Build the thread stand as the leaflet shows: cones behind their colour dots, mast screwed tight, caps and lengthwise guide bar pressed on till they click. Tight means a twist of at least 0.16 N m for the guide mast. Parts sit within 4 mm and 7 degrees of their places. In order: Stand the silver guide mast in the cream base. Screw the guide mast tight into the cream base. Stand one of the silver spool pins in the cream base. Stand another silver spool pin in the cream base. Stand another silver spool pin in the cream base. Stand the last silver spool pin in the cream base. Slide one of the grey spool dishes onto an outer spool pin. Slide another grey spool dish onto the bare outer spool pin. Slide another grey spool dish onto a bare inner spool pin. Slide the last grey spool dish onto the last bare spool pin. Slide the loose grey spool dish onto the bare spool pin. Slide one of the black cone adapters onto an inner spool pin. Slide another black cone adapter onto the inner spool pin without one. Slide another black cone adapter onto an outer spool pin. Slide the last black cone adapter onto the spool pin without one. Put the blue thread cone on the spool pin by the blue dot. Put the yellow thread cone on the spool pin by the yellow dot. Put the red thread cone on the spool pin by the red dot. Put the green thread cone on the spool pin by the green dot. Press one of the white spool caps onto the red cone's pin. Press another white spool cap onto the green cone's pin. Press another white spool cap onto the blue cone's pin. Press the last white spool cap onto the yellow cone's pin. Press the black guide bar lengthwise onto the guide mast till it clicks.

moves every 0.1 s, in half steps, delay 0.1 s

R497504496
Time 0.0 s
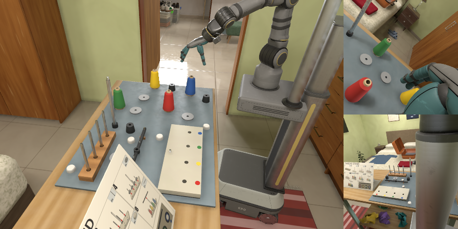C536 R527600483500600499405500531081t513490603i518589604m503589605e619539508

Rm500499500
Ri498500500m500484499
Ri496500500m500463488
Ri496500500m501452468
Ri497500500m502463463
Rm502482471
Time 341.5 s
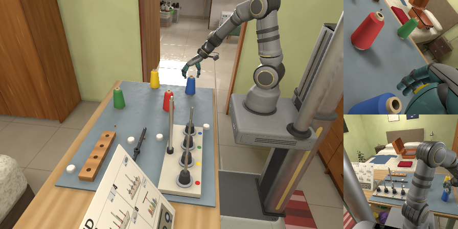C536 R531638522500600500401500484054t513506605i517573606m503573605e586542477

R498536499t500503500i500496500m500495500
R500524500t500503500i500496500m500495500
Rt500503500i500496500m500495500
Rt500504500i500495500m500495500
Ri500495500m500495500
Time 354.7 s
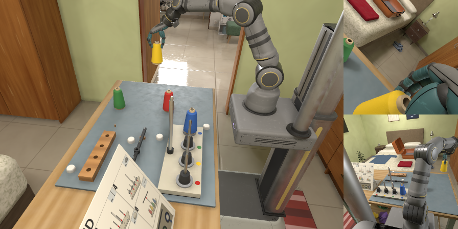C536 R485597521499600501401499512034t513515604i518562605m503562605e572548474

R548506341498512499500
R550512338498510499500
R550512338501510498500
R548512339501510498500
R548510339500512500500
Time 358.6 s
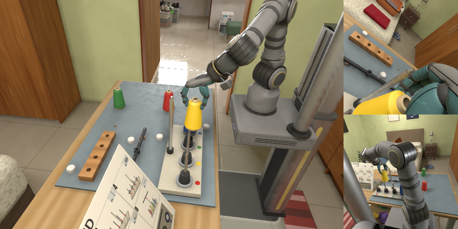C536 R520599395500600501409500542034t513515604i518562605m503562605e590541451

R483530472
R490532484
R495526493
R498534499
R499542502
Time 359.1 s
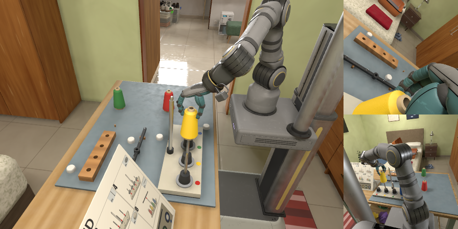C536 R517604391500600501409500542034t513515604i518562605m503562605e584543447

R499558502
R499574502
R499592502
R499604502
R499604502
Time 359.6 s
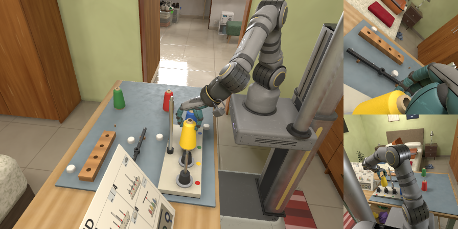C536 R517617390500600501409500542034t513515604i518562605m503562605e581544445

R499592502
R501572503
R501554503t501513498i500492499m500495499
R501536503t500504500i500497500m500498500
Rt500499500i500501500m500501500
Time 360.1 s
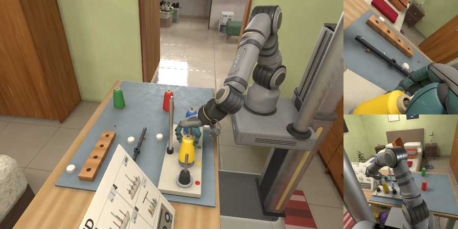C536 R517632390500600501409500542035t513515604i518563605m503562605e576548441

R499510502t500499500i500501500m500501500
Rt500499500i500502500m500502500
Rt500498500i500502500m500503500
Rt500495500i500506500m500506500
Rt500494500i500506500m500507500
Rt500496500
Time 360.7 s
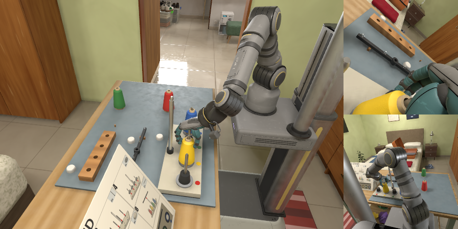C536 R517634390500600500409500542042t512511605i518566606m503566606e576548440

Rt500499500
R499496502
R499480502
R500456504t500497500i500503500m501503500
R502428505500502500500
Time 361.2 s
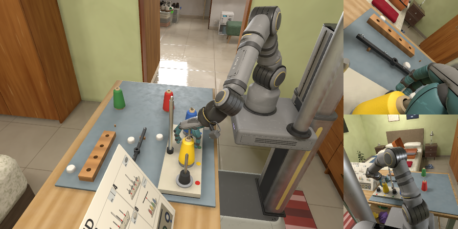C536 R517633390500600500409500542050t512508605i518570606m503571606e576548441

R510410520500506500500
R527408555500512500500m500501500
R544422593500518500500
R562448624500522500500
R571472641500524500500
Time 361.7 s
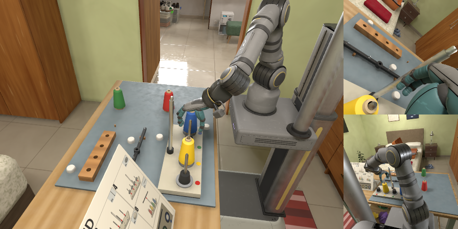C536 R520617397500600500411500547056t512505605i518573606m504574606e585542448

R575490652500524500500
R570498658501524498500
R559502662501526498500
R537510667501526498500
R507514668501526498500
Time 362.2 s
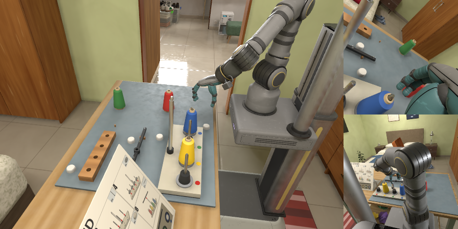C536 R534612426499600500420499560056t512505605i518573606m504574606e611539462

R475514666501526498500
R442514656501526498500
R416514646501524498500
R399514640503524499500
R391520636502524501500
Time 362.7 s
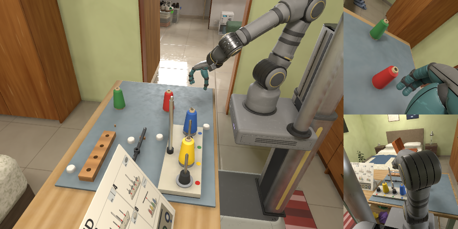C536 R529612456500600499431501572056t512505605i518573606m504574606e618540464

R391532632502526501500
R400550618502524501500
R419568594502520501500
R440578569502516501500
R464576542501512503500
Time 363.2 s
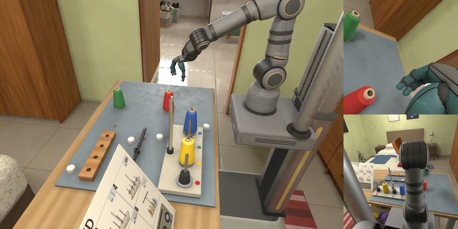C536 R509617479501600499443501582056t512505605i518573606m504574606e597539462

R480564523501508503500
R492546512
hold
hold
hold
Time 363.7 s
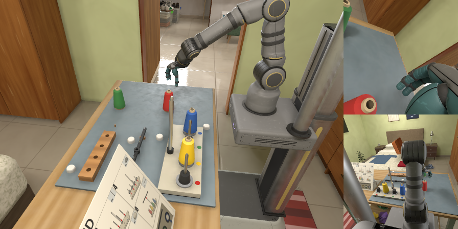C536 R505626485500600500448500586056t512505605i518573606m504574606e588540462

hold
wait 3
R500516500
R498520499
hold
hold
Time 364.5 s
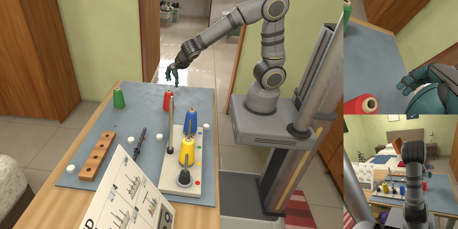C536 R505627485500600500448500586056t512505605i518573606m504574606e588540462

R499514502
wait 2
R493522496
R486534493
R481550489
R479562488
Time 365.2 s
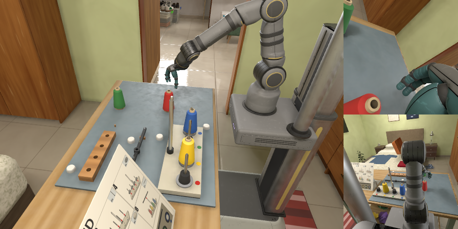C536 R504629484500600500448500586056t512505605i518573606m504574606e586541461

R483568489
R487570494t500502500i500498500m500497500
R493562496t500504500i500496500m500495500
R496552498500500500500
R497538501t500504500i500496500m500495500
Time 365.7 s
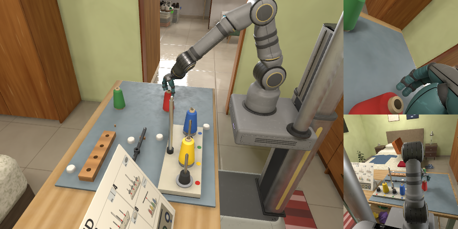C536 R501639482500600500448500586053t512506605i518572606m504571606e577544460

Rt500504500i500495500m500495500
Rt500504500i500495500m500495500
Rt500504500i500495500m500494500
Rt500504500i500494500m500494500
Rt500504500i500494500m500494500
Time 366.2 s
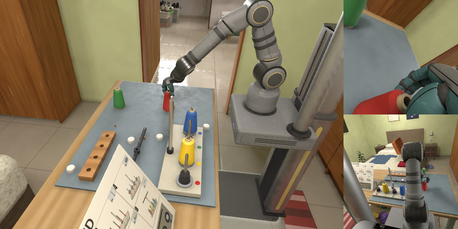C536 R500642482500600500448500586040t513512605i518565606m504564606e575545460

Rt500501500i500499500m500499500
Rt501507499i500496499m500498499
Rt501514498i499493498m500497498
Rt501518497i499490498m500494498
hold
Rt501517497i500488498m500493499
Rm500493498
